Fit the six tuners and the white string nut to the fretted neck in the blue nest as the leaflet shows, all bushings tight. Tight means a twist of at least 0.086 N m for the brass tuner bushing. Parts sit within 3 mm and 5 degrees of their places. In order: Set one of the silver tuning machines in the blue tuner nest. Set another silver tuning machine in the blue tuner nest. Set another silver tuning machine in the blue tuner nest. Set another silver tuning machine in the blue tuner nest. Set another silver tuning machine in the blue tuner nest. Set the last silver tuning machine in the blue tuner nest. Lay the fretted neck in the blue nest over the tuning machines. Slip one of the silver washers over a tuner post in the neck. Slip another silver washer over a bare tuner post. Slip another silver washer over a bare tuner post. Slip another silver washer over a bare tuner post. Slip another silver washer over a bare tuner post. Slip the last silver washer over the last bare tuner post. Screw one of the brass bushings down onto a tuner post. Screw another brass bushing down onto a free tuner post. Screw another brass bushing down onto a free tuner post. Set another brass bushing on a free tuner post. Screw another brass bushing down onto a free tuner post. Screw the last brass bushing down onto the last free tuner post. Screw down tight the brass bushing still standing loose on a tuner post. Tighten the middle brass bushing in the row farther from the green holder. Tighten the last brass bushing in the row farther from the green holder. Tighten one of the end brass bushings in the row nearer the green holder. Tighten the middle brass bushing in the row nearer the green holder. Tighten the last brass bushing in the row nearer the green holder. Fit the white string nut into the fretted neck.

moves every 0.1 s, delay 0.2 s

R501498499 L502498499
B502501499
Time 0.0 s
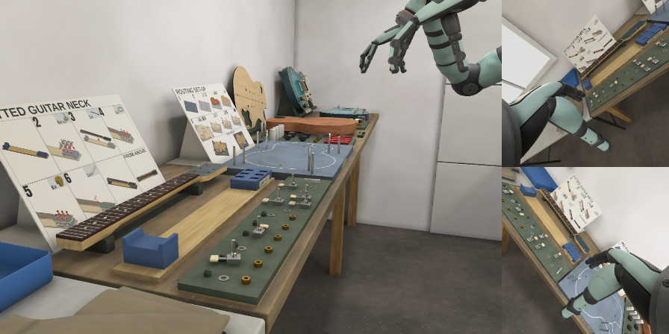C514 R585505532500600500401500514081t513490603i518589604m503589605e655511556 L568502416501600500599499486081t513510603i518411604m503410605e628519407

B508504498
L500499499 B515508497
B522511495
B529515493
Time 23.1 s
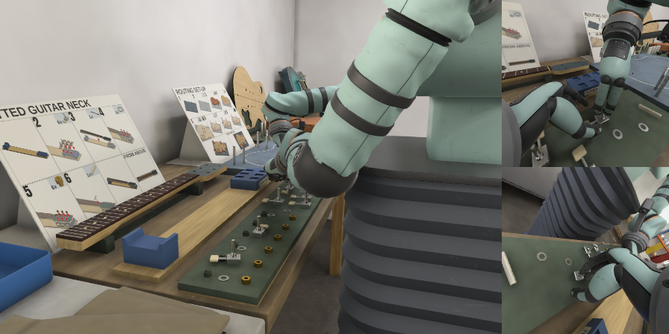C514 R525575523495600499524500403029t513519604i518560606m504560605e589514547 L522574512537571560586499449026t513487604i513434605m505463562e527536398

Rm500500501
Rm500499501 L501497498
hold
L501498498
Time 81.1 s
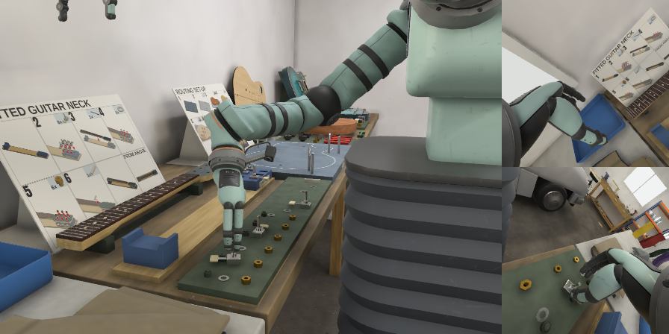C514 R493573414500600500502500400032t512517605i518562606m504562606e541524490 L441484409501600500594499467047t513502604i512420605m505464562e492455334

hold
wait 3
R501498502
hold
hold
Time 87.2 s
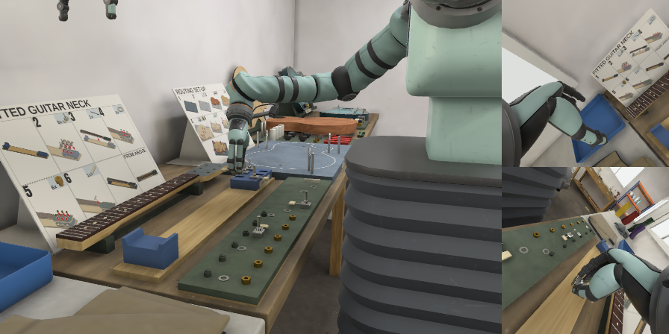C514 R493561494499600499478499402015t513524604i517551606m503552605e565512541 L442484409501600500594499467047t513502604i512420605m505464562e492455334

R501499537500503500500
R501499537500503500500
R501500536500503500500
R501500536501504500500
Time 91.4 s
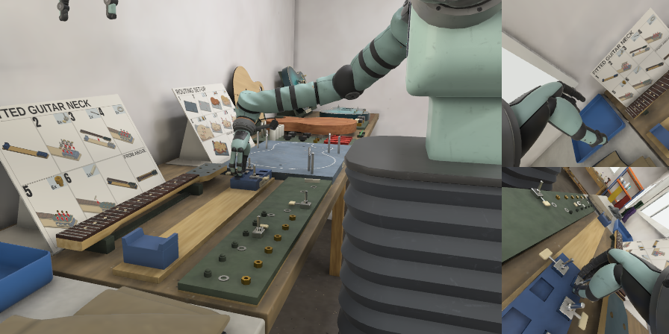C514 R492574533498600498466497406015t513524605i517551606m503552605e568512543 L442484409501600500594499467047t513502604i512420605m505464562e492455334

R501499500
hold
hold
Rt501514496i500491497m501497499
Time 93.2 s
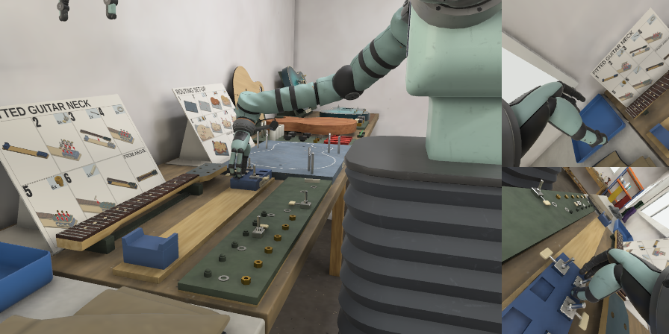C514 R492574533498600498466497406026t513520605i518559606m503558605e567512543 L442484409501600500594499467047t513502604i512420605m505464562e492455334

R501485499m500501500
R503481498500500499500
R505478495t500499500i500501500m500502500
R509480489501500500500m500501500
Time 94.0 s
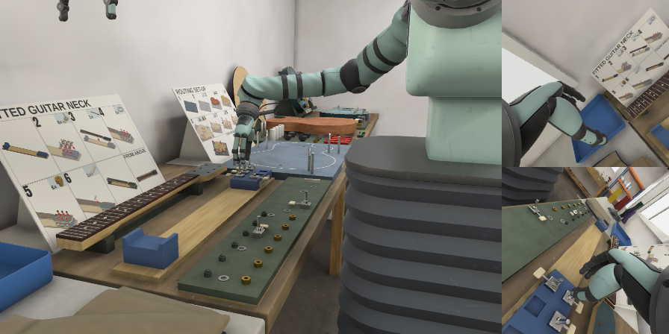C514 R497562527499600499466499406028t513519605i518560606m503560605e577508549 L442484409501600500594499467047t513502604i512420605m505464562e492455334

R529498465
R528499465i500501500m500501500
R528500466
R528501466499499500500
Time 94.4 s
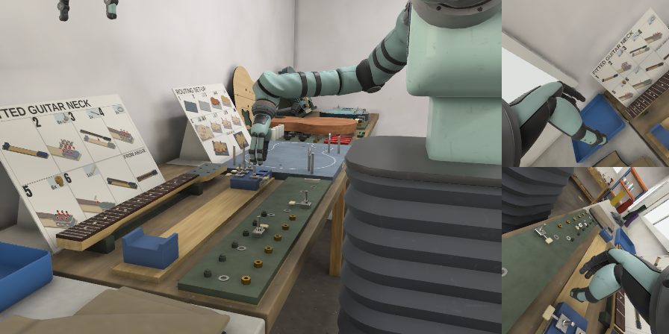C514 R509561512499600500466500406031t512518605i518561606m503561605e587508551 L442484409501600500594499467047t513502604i512420605m505464562e492455334

R528503466
R528504466499499499500
R527505467i500501500
R524507471
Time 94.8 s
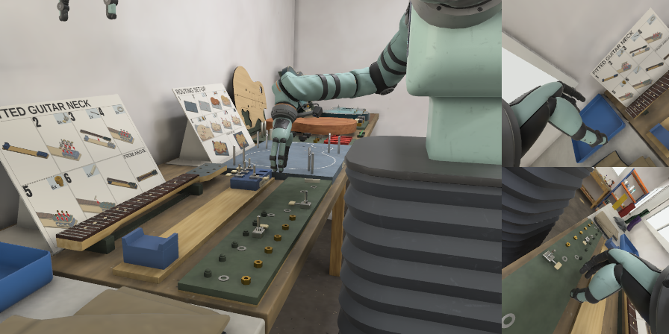C514 R521562497499600500467500406032t512517605i518561606m503562605e594511550 L442484409501600500594499467047t513502604i512420605m505464562e492455334

R520508476
R513512484500499500500
R507515492e506513491
R504515497
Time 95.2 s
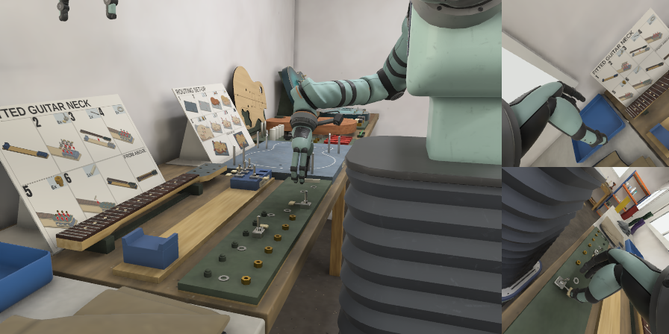C514 R531566485500600499467499405032t512517605i518562606m503562605e597515547 L442484409501600500594499467047t513502604i512420605m505464562e492455334

R502514499
R501509500
R501505500
hold
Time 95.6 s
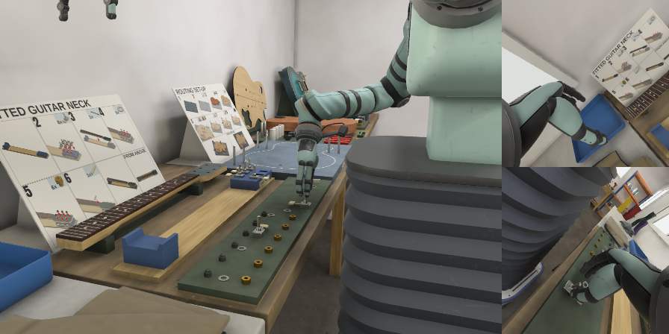C514 R532573484500600499468499405032t512517605i518562606m503562605e599519545 L442484409501600500594499467047t513502604i512420605m505464562e492455334

hold
hold
R501500500
R501502500i500499500
R501505500
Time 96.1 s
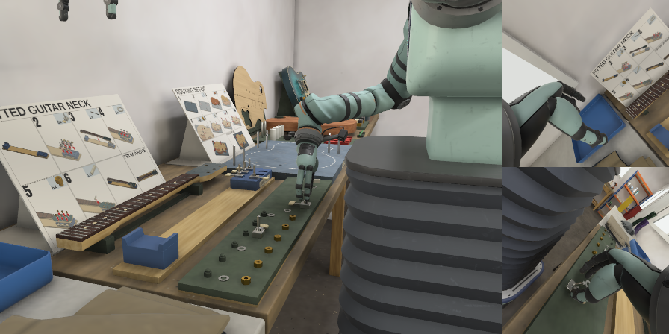C514 R532574484500600499468499405032t512517605i518562606m503562605e599519544 L442484409501600500594499467047t513502604i512420605m505464562e492455334

R500507500t500501500i500498500m500499500
R500507500
R500507500
R500505501
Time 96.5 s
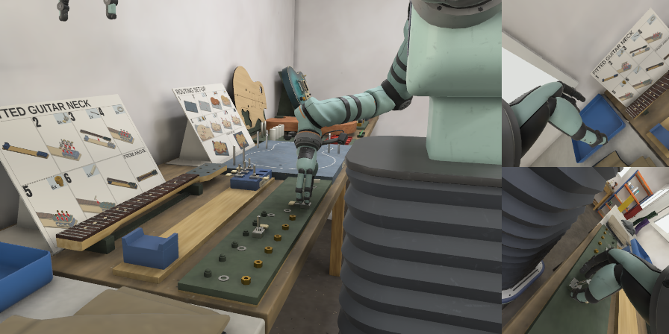C514 R532577484500600499468499405031t513517605i518561606m503561605e599521543 L442484409501600500594499467047t513502604i512420605m505464562e492455334

R501503500
R501501500500501500500
R501499500
hold
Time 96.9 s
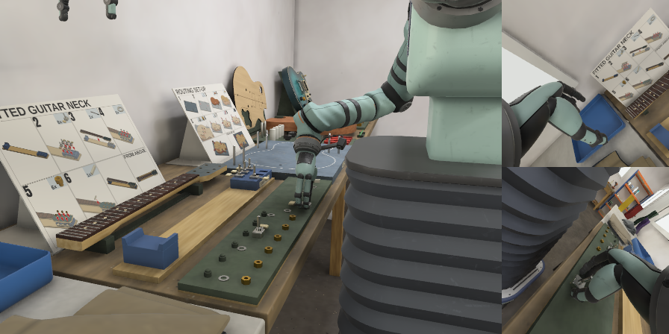C514 R532580484500600499468499405030t513518605i518560606m503561605e600521542 L442484409501600500594499467047t513502604i512420605m505464562e492455334

Rt500504500i500494500m500497500
Rt500506500i500492500m500495500
Rt500506500i500492499m500495500
Rt500505500i500492499m500495500
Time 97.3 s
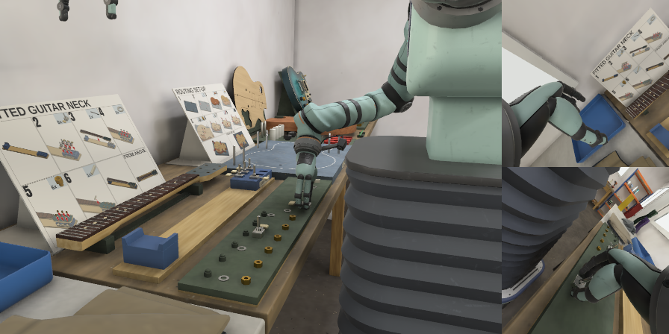C514 R532579484500600499467499406024t513521605i518556606m503558605e600521543 L442484409501600500594499467047t513502604i512420605m505464562e492455334

Rt500501500i500496500m500495500
Ri500498500m500495500
Rt500500499m500494500
Rt501506498i500495498m500499499
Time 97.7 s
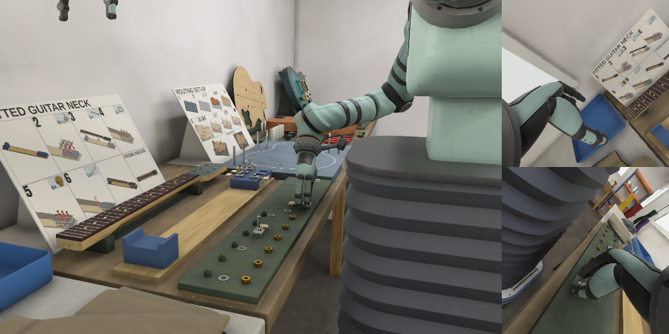C514 R532579484500600499467499406018t512522605i518552606m503553606e600521543 L442484409501600500594499467047t513502604i512420605m505464562e492455334

Rt501513497i499491498m500498499
Rt502519495i499488496m501497498
Rt502520495i499487496m501495498
Rt502519494i499487495
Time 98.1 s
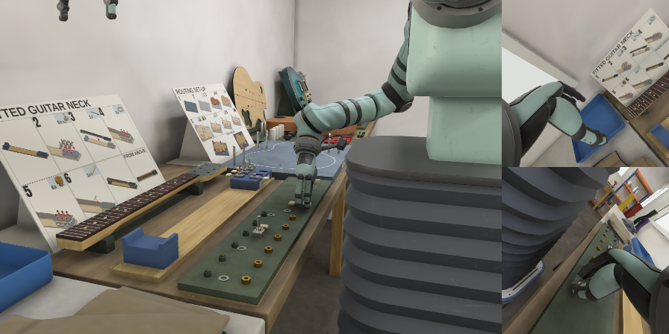C514 R532579484500600499467499406016t512523605i518551606m503552605e600521543 L442484409501600500594499467047t513502604i512420605m505464562e492455334

R501497500
R501494500
R500490501500501500500
R500486502500503500500
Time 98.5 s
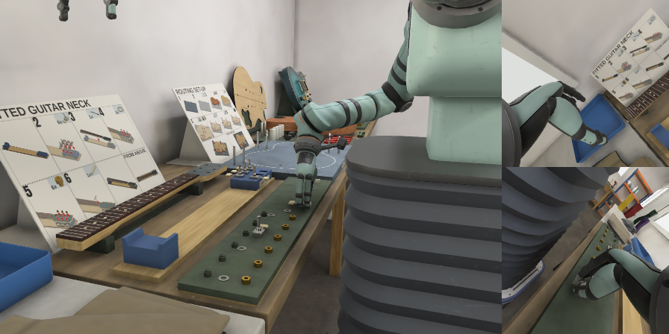C514 R532578484500600499467499406015t512524605i518551606m504552605e600521543 L442484409501600500594499467047t513502604i512420605m505464562e492455334

R498485504500507500500
R496487507500511500500
R496488509500514500500
R496489511500517500500e512499500
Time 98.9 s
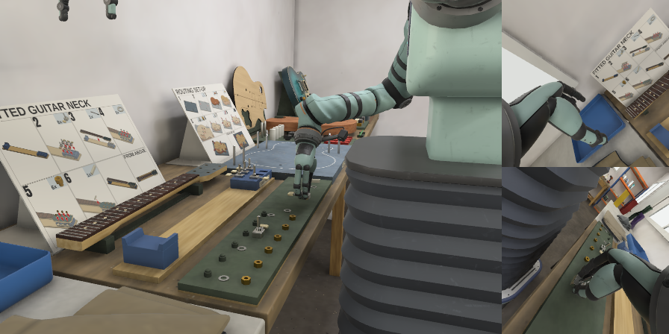C514 R531573486500600499457500410015t512524605i518551606m504552605e601518545 L442484409501600500594499467047t513502604i512420605m505464562e492455334

R496490512500518500500
R496490512500518501500
R495490512500518501500
R495490512500518500500
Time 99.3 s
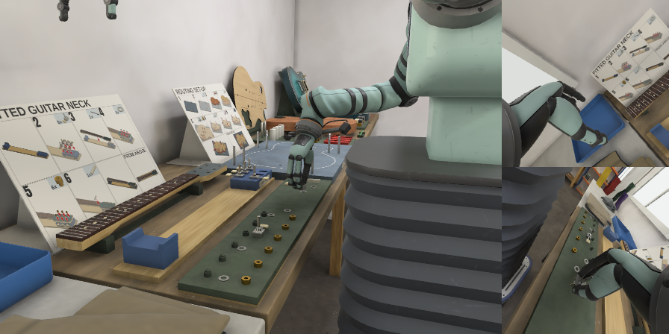C514 R528569492500600499435499424015t512524605i518551606m504552605e606517545 L442484409501600500594499467047t513502604i512420605m505464562e492455334

R495490512500518500500
R495491512500518500500
R495491512501518500500
R495492512501518500500e505508492
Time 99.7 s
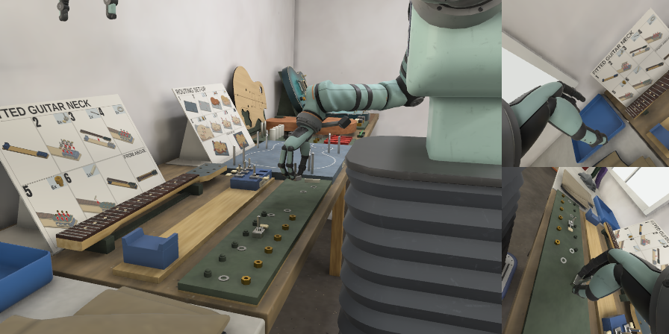C514 R525565498500600499416499445015t512524605i518551606m504552605e610518544 L442484409501600500594499467047t513502604i512420605m505464562e492455334

R495494512500518500500
R495496512500518500500
R495497512501518500500
R495498512501518501500
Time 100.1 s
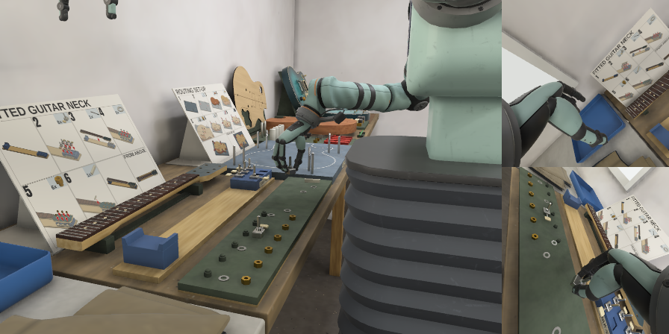C514 R522563503500600499404500471015t512524605i518551606m504552605e612521541 L442484409501600500594499467047t513502604i512420605m505464562e492455334

R495499511501517501500
R495498511501517500500
R495498512500518500500
R495498512500518500500
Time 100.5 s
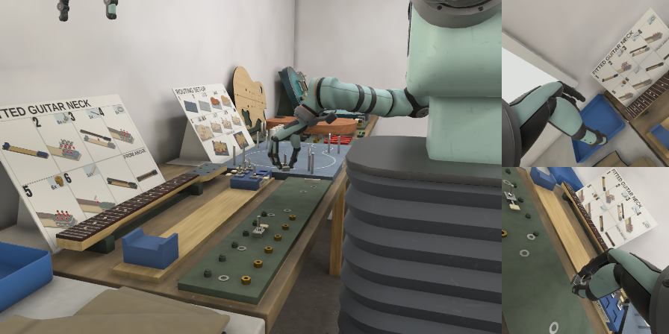C514 R520562509500600499400500498015t512524605i518551606m504552605e612526537 L442484409501600500594499467047t513502604i512420605m505464562e492455334

R495498512501518500500
R495499512501518500500
R496499512501518500500
R496498512501518500500
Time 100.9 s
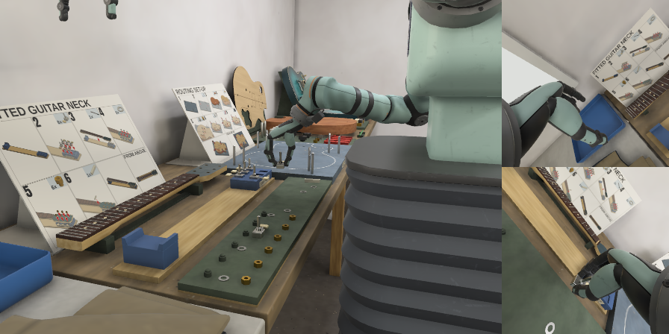C514 R517562515500600499403500526015t512524605i518551606m504552605e609531532 L442484409501600500594499467047t513502604i512420605m505464562e492455334

R495498511500518500500
R495498512500518500500
R495498512501518500500
R494498512501518500500
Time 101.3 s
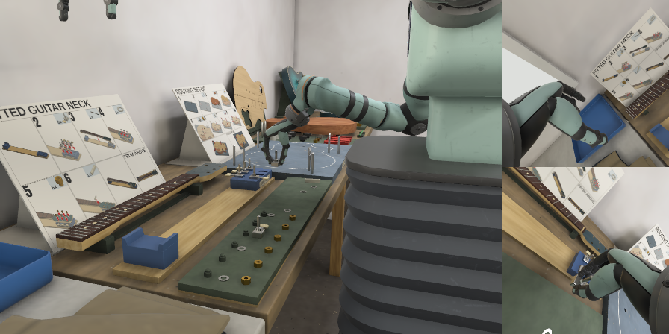C514 R515562520500600499415500552015t512524605i518551606m504552605e605536525 L442484409501600500594499467047t513502604i512420605m505464562e492455334

R494498512501518500500
R495498512501518500500
R495498512501518500500
R495499512500518500500
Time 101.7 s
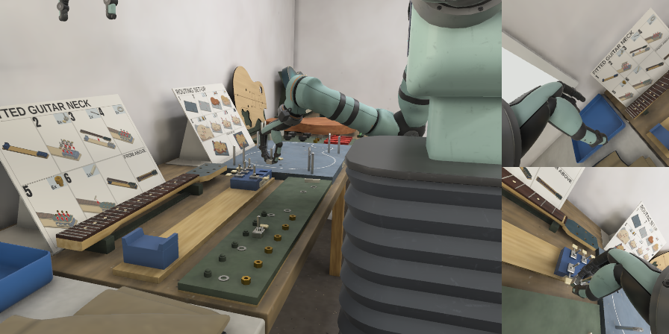C514 R512562526500600500432500574015t512524605i518551606m504552605e598540518 L442484409501600500594499467047t513502604i512420605m505464562e492455334

R495499512500518500500
R495499512501518500500
R495498512501518500500
R495498512501518500500e478501489
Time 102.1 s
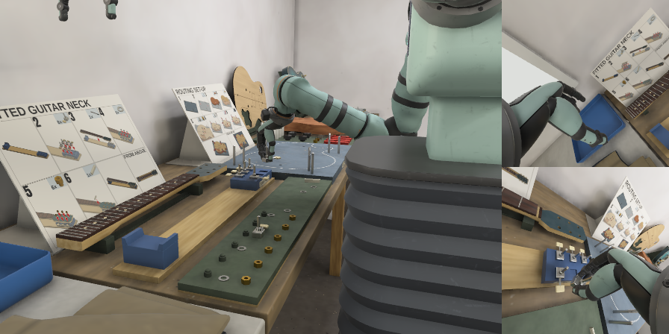C514 R509562532500600499456500590015t512524605i518551606m504552605e590543510 L442484409501600500594499467047t513502604i512420605m505464562e492455334

R495498512501517500500t503517495m499494497e478500491
R495498512501517500500e478499490
R496498511501516500500e480497491
R497498508500513500500
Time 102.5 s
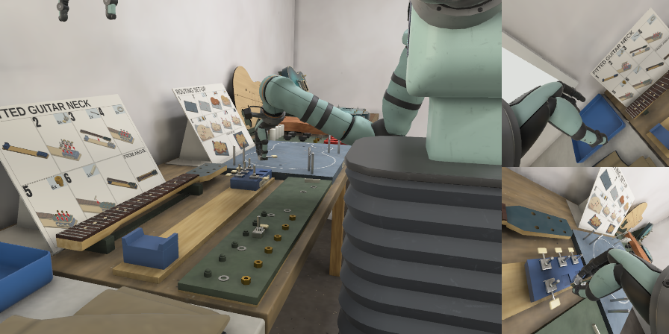C514 R507562537500600500482500598015t513524605i517551606m503552605e580543505 L442484409501600500594499467047t513502604i512420605m505464562e492455334

R498498505500509500500t502518494m501496498
R500498504501506500500
hold
R501499501
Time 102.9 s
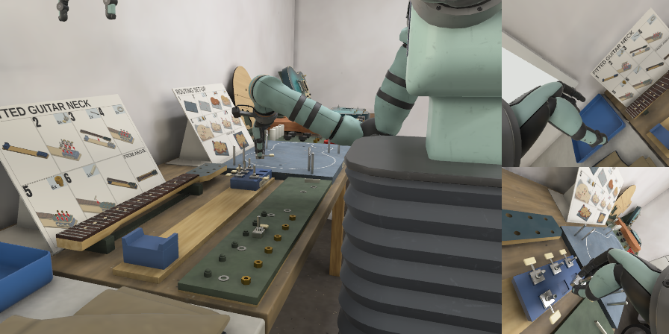C514 R505562540500600500497500600015t513524605i517551606m503552605e575542502 L441484409501600500594499467047t513502604i512420605m505464562e492455334

hold
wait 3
Rt501517495
R501499501
hold
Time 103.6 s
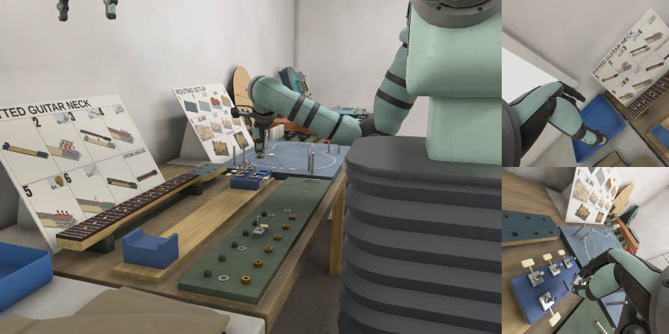C514 R505562540500600501497499600015t513524605i517551606m503552605e575542502 L442484409501600500594499467047t513502604i512420605m505464562e492455334

hold
hold
R501499500500502500500
R501499500500504500500
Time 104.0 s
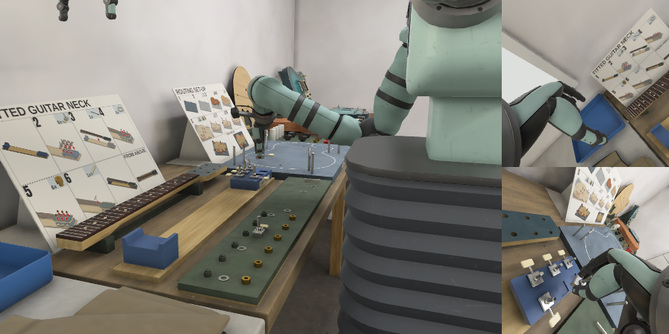C514 R505562541500600501497499600015t512524605i517551606m503552605e575542502 L442484409501600500594499467047t513502604i512420605m505464562e492455334

R501499500500507500500
R501500500500510500500
R501501500500513500500
R501502499500515500500
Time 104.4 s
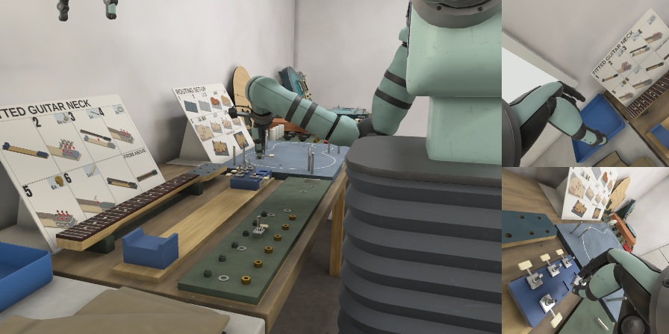C514 R505562541501600500508500600015t512524605i517550606m503552605e572542499 L442484409501600500594499467047t513502604i512420605m505464562e492455334

R501503500500514500500
R501506500500513500500
R501509500501510500500e494498499
R501512501501506500500
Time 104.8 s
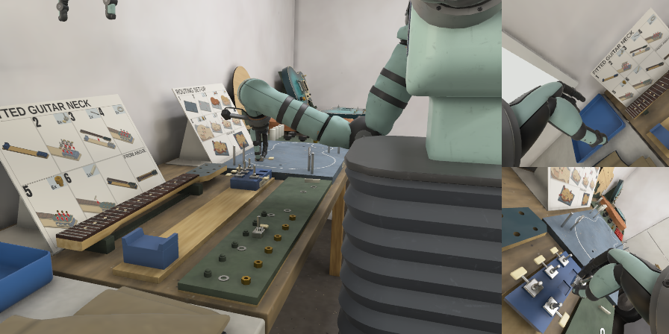C514 R506565541501600500530500596015t512524605i517550606m503552605e566541494 L441484409501600500594499467047t513502604i512420605m505464562e492455334

R501513501
R501512500
R501510500
R501506500
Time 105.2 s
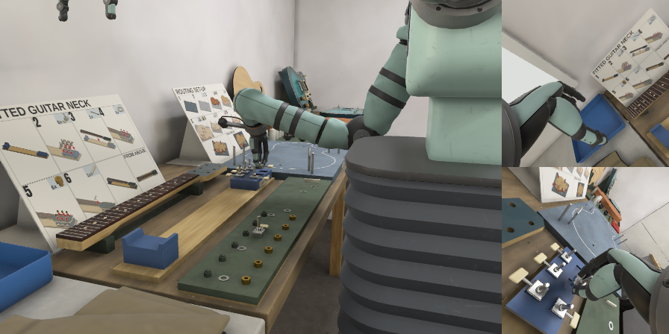C514 R505571541501600501535499594015t512524605i517550606m503552605e566541495 L442484409501600500594499467047t513502604i512420605m505464562e492455334

R502503500
R502501500
R501500501
hold
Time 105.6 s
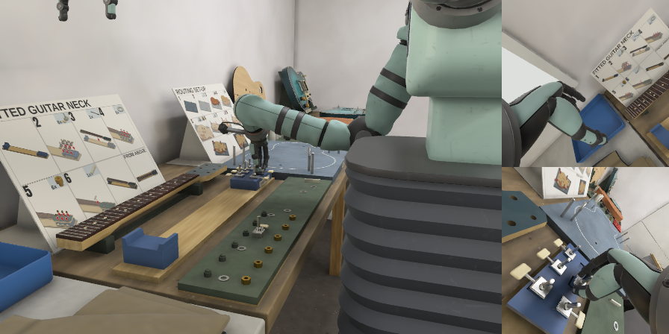C514 R506573541501600501535499594015t512524605i517550606m503552605e567541495 L442484409501600500594499467047t513502604i512420605m505464562e492455334

hold
hold
R501498500500501501500
hold
R501499500501500501500
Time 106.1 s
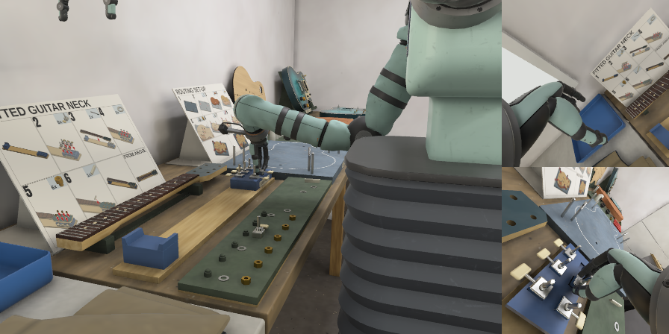C514 R505573541500600501535499594015t512524605i517550606m503552605e567541495 L442484409501600500594499467047t513502604i512420605m505464562e492455334

R501500500501500501500
R501499500501500501500
R501499500
R501499500500501501500
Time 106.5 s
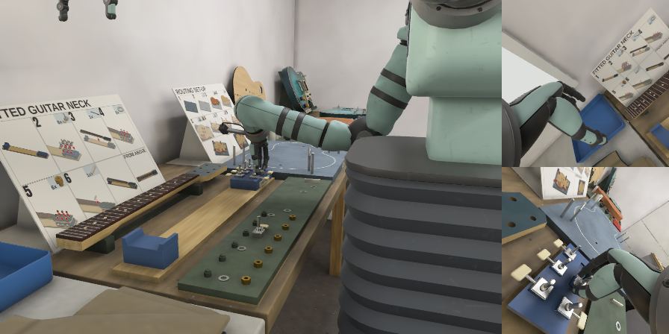C514 R505573541499600502535498594015t512524605i517550606m503552605e568541495 L442484409501600500594499467047t513502604i512420605m505464562e492455334

hold
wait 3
R502499501
R502500501500499500500
hold
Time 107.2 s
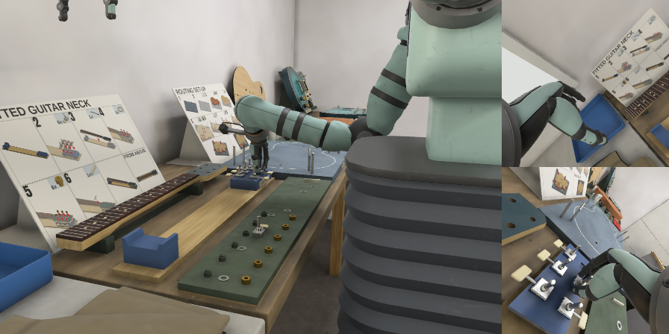C514 R505574541498600502536499593015t512524605i517550606m503552605e568541495 L442484409501600500594499467047t513502604i512420605m505464562e492455334

R501501500
hold
hold
R501499500
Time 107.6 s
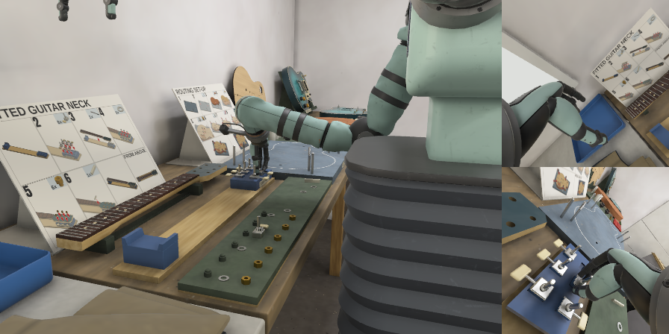C514 R505574541498600502535499594015t512524605i517550606m503552605e568541496 L442484409501600500594499467047t513502604i512420605m505464562e492455334

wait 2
Rt501513496i500490496m500497499
Rt500505499i500497499m500499500
Rt500499500i500501500m500501500
Rt500499500i499501500m500501500
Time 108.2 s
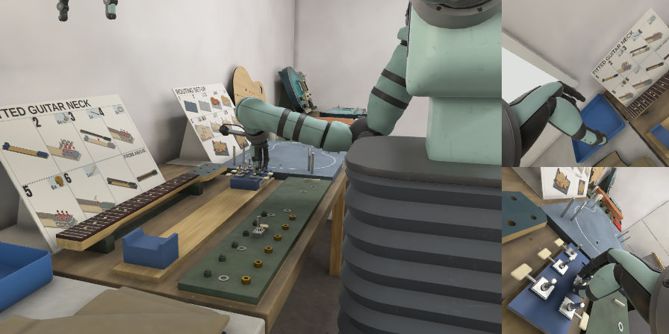C514 R505574541498600502535499594016t512523605i518551606m503552605e568541496 L442484409501600500594499467047t513502604i512420605m505464562e492455334

Rt500498500i500502500m500502500
Rt500498500i500502500m500503500
Rt501495500i500507500m500505500
Rt501497500
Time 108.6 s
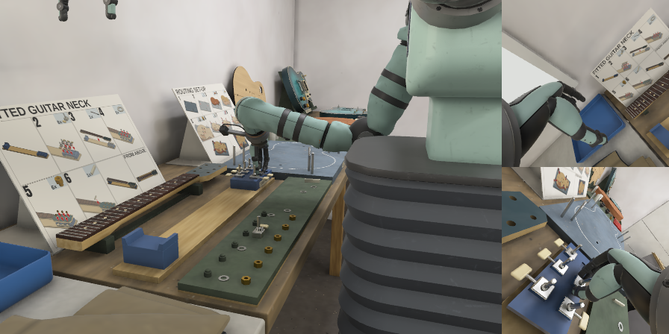C514 R505574541498600502535499594020t512521605i517553606m503554605e568541496 L442484409501600500594499467047t513502604i512420605m505464562e492455334

Rt501499500
Ri500501499
Rt500502500
hold
hold
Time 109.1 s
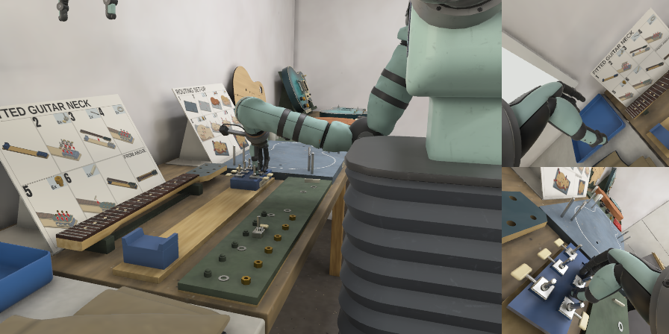C514 R505574541498600502535499594026t513520605i517558605m503558605e568541496 L442484409501600500594499467047t513502604i512420605m505464562e492455334

R501497501
R501494501
R501490500
R501486499500499500500
R502482498499497499500
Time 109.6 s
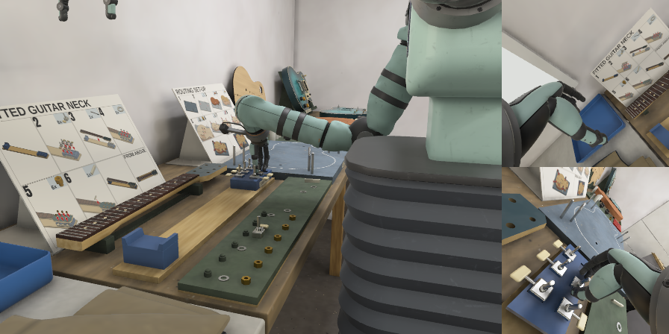C514 R505572541498600502535499594026t513520605i517558605m503558605e568541495 L442484409501600500594499467047t513502604i512420605m505464562e492455334

R502479495499495499500t500501500i500499500m500499500
R501480488499492499500
R500485480499489499500t500502500i500498500m500498500e505503494
R500490471500486500500t500505499e511505495
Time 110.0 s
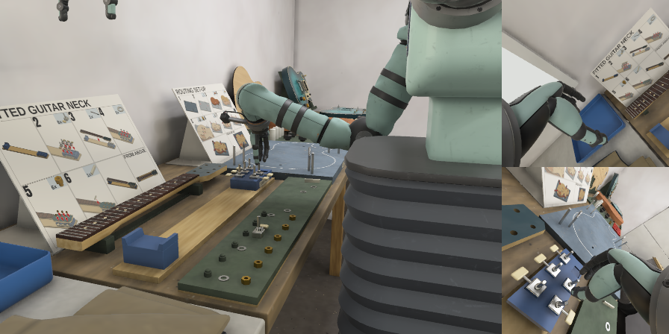C514 R505564538499600501528500596025t513521605i517558605m503558605e567541492 L442484409501600500594499467047t513502604i512420605m505464562e492455334

R500494464500484500500t500502500i500498500m500498500e515506495
R501496460500483500500t500504499e515505494
R501497459500483500500t500507498i500496499m500498499e514505493
R500498459499483500500t500501500i501500500m500499500e511504492
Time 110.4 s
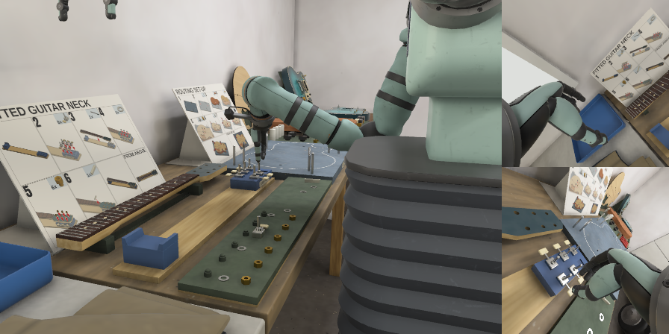C514 R505561523499600501504499600020t513524604i517556605m503556605e574544490 L442484409501600500594499467047t513502604i512420605m505464562e492455334

R499498459499482500500t500504499i500498499m500498499e510503492
R500498459499482500500t500498501i500500501m500499501e509502494
R500498459499483500500t500499500m500500501e507502496
R500499459499483499500t500504499i500497500m500499500
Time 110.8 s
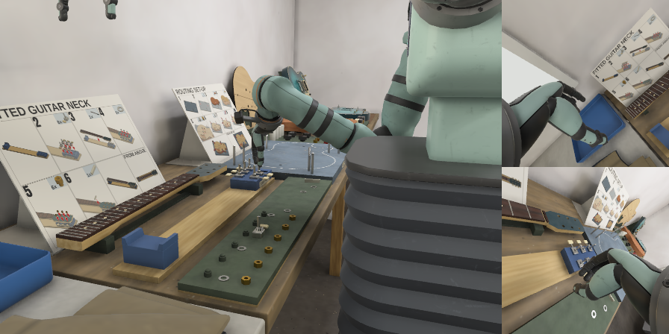C514 R504560504499600501477499597014t513528604i518554605m503554605e579546486 L441484409501600500594499467047t513502604i512420605m505464562e492455334

R501499459499482500500t500501501i500497500m500497500
R500499459499482500500t500502500i500498499m500498499
R500501460500482500500t500498501i500499500m500498500e500500501
R500502460500482500500t500502500i500498500e498499504
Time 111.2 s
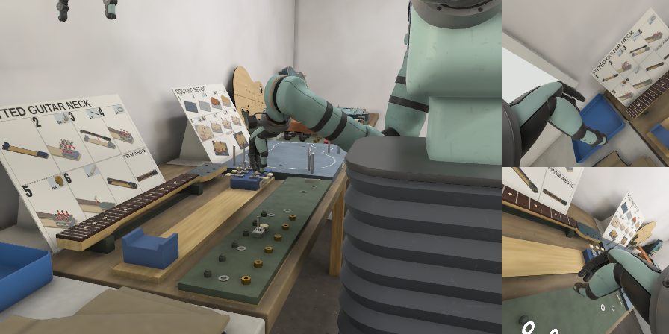C514 R504560485499600500451499587011t513528604i518552605m503552605e581546484 L442484409501600500594499467047t513502604i512420605m505464562e492455334

R500503459499482500500t501506498i500496499m500498499e496499503
R499503459499483500500t500501500i500501500m500499500e494498501
R500503459499483500500t500504499i500498500m500498500e492498501
R500503459499482500500t499497501i500501501m500499501e490498501
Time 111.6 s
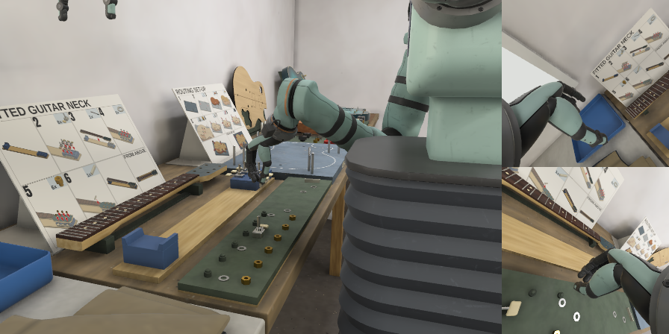C514 R503562467499600501430499571006t513532603i518549604m503551604e580546485 L441484409501600500594499467047t513502604i512420605m505464562e492455334

R500503459499482500500t500501500i500499500e488497500
R501502459499483500500t500506498i500496498m500498499e487496499
R501503461499483500500t500500501i500499500m500499500
R500506467499485500500t500503499i500498499m500498499
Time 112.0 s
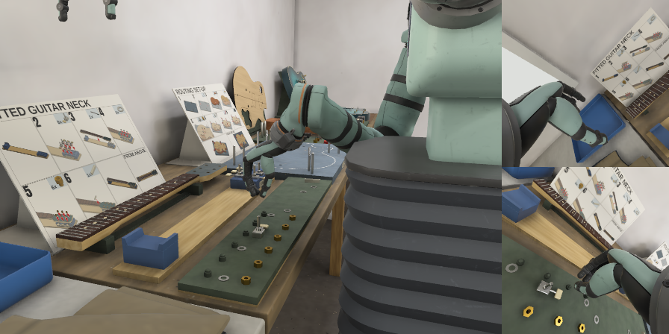C514 R503564448499600501413499550004t513532604i518549605m503550605e575545485 L441484409501600500594499467047t513502604i512420605m505464562e492455334

R500508474499489500500t500497501i500503501m500501500
R500512484499493500500t500497501i500501501m500500501
R500515492499496500500m500500501
R500515498499498500500e494498509
